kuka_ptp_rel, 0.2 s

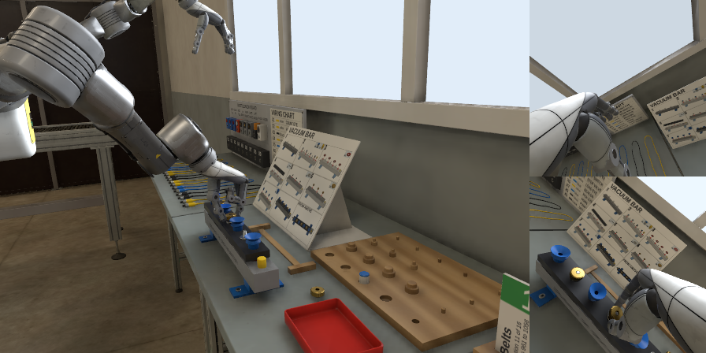R joints 27 93 -65 131 20 -43 82, 496 -417 96, 0 -2 -100, 100 1 0, 10, tips 16 33 134, 16 71 135, 7 47 69, -11 45 61. L joints 110 37 -67 70 -103 89 -123, 673 -30 506, 0 0 -100, -100 0 0, 104, tips 9 10 133, 25 -112 135, 6 -113 135, -11 -113 131. Torso joints 766. Camera 85 -1242 415, 51 82 -24, 84 -54 -5

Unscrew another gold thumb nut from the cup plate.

R: PTP_REL {A1 5.86, A2 2.09, A3 -5.76, A4 -2.83, A5 11.08, A6 13.74, A7 -22.52}
R: GRIP(0.0)
R: SET_middle({middle_x 0.0, middle_y 1.0, middle_z -0.9})
R: SET_ring({ring_x 0.0, ring_y 1.5, ring_z -0.8})
